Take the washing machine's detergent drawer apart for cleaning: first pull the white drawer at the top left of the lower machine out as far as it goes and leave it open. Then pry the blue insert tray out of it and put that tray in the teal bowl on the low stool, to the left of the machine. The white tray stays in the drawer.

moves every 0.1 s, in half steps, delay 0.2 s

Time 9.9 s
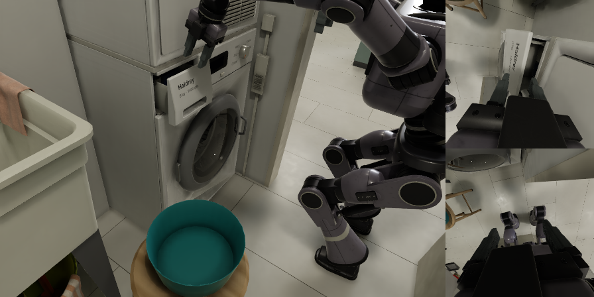C540 R594578509500600500555500584094e632549565 L488590450472594519421467552044e561530396

hold
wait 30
L498504500
L498508500
L498510501
L498510501
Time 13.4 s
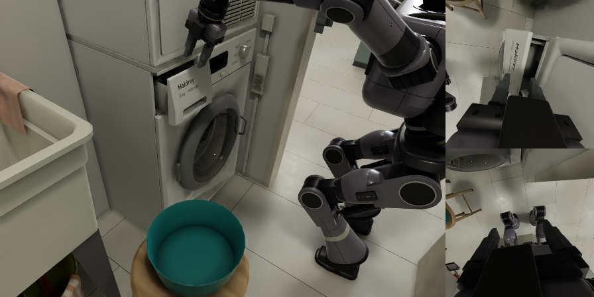C540 R594578509500600500555500584094e632549565 L488591450472594519421467552041e560531397

L498510501
L498512501
L498512501
L498512501
L498510501500500500497
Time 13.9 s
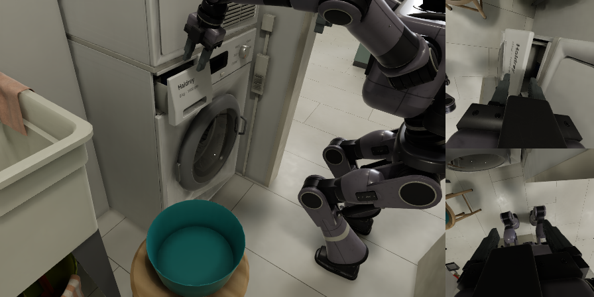C540 R594578509500600500555500584094e632549565 L487593450472594519421467552041e560531397

L498512501
L495512503
L497512503
L498510501
L498512501
